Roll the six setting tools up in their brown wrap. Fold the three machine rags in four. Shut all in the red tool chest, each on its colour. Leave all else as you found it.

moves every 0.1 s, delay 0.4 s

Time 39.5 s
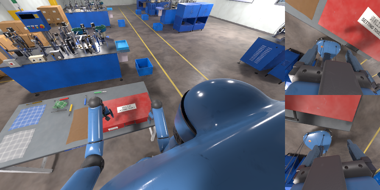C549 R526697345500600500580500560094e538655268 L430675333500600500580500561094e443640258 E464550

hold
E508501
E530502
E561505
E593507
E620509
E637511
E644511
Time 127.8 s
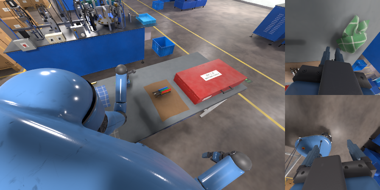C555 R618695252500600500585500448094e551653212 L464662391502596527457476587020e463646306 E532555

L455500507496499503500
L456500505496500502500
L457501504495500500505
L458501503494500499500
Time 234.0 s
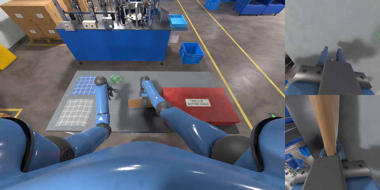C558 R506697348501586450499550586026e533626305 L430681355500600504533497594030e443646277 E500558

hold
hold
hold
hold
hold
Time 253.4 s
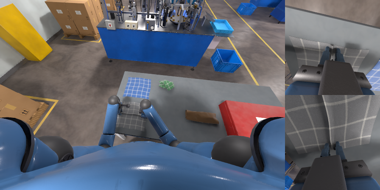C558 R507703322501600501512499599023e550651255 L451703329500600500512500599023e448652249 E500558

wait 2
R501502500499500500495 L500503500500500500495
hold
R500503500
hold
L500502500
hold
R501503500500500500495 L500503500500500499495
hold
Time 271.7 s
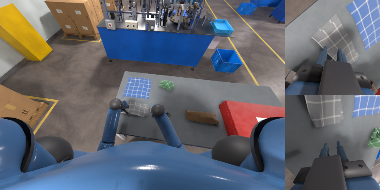C558 R527685326504593536511464593030e560652237 L466688334509595529581476553034e447652240 E500558

R512499505494500500500 L511500505495515504503
R512498505495500500500 L511500505495514504500
R511498506495500501500 L511500505495514504504
R511499506494500501500 L511501505494514504500
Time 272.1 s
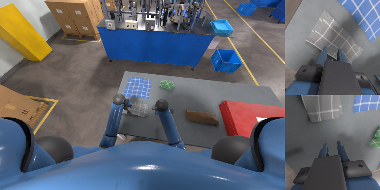C558 R533684329503596527512472595033e557652242 L470688336509598520592484535034e449652249 E500558

R512499506494500500503 L512502505494514504500
R512499506495500500500 L511501505496513503500
R510499506496500501504 L509501504496512503500
R508500503496500501500 L507500503497509503505
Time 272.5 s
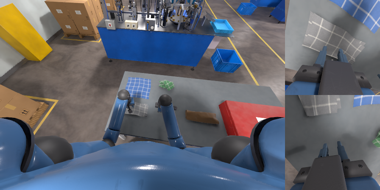C558 R538684332502598519512481597033e555652247 L475688338506599510599492514038e452651257 E500558

R506499502 L505500503498506502500
L503500501499503500497
hold
R500500500 L499499500500500500500
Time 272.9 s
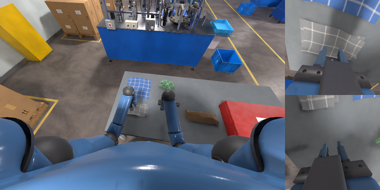C558 R543683334501599511512489599033e555652253 L480689340502600502600498494038e455649265 E500558

hold
L500500500
hold
hold
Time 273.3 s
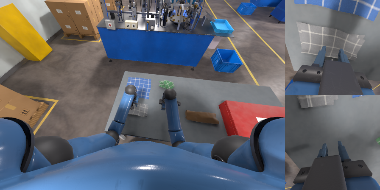C558 R545683335501600509512491599037e554652255 L482689341501600500599499488040e456649267 E500558

hold
L500505499
L500511499
L501515498
L501517498
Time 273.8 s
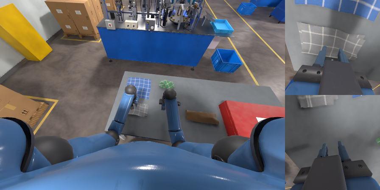C558 R545683335501600509512491599037e554652255 L481689341501600500599499488040e456649267 E500558

L500518498
L500516498
L500512498
L500508498
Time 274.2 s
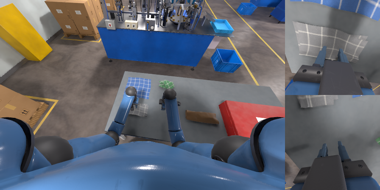C558 R545683335501600509512491599037e555652255 L482694341501600499599499488040e456649266 E500558

L500504499
hold
hold
hold
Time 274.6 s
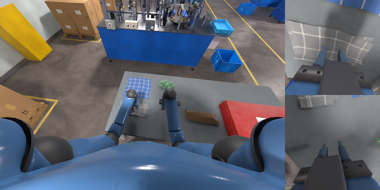C558 R545683335501600509512491599037e555652255 L482701340500600499599499488040e455649265 E500558

L500501500
L500503500
L500503500
L500503500
L500503500
L500503500
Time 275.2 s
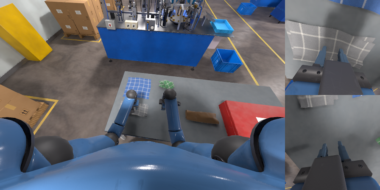C558 R545683335501600509512491599037e555652255 L482702340501600500599499488040e455650264 E500558

L500504500
R500500501499500500500
R500500501 L500503499500500500500
L500503500500500500494
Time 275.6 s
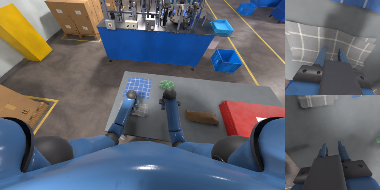C558 R545683335501600509512491599037e555652255 L482703340501600500599499488040e455650265 E500558

hold
hold
hold
hold
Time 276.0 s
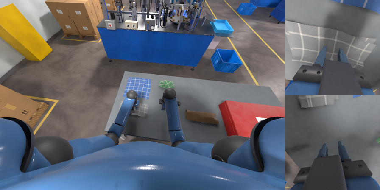C558 R545683335501600508512492599037e554652256 L482703340500600500599500488040e455650265 E500558

hold
L499503500500500500495
hold
L500503499500500500495
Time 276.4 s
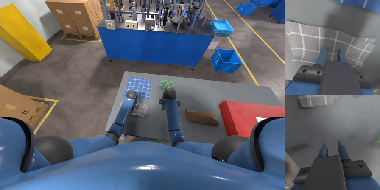C558 R545683335501600508512492599037e554652256 L482703340500600500599500488035e455650265 E500558

hold
L500504499500500500494
hold
L499503499499500500495
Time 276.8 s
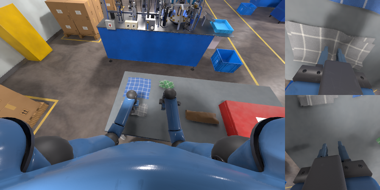C558 R545683335501600508512492599037e554652256 L482703340500600500599500488030e455650265 E500558

hold
L500503500500500500495
L500504499
L499504499500500500497
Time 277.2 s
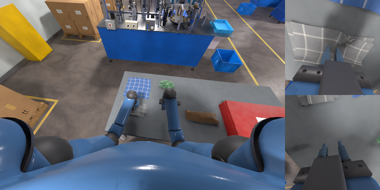C558 R545683335501600508512492599037e554652256 L482703340500600501599500488020e455650264 E500558

L499503499
L500503499499500500497
hold
L499504500
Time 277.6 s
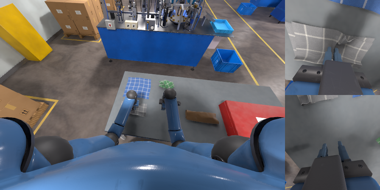C558 R545683335501600508512492599037e554652256 L482703340501600501599500488011e455650264 E500558

hold
L499503499500500501497
hold
hold
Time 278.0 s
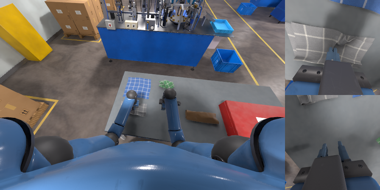C558 R545683335501600508512492599037e554652256 L482703340501600500599499488002e455650264 E500558

hold
hold
hold
L499504499500500500514
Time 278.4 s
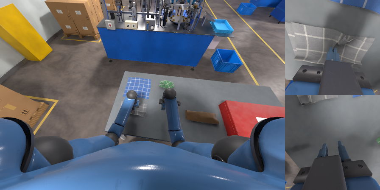C558 R545683335501600508512492599037e554652256 L482703340500600500599500488002e455650265 E500558

L498503499500500500506
L498503500499500500511
L498502500
L498502500500500500511
L498502499
L498502499500500500507
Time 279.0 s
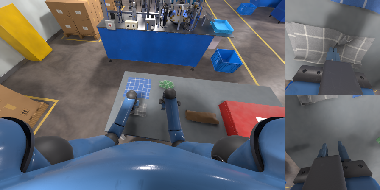C558 R545683335501600508512492599037e554652256 L482703340500600501599500488002e455650264 E500558

L497502500
L498502500500500500507
L498502500
L498502500500500500507
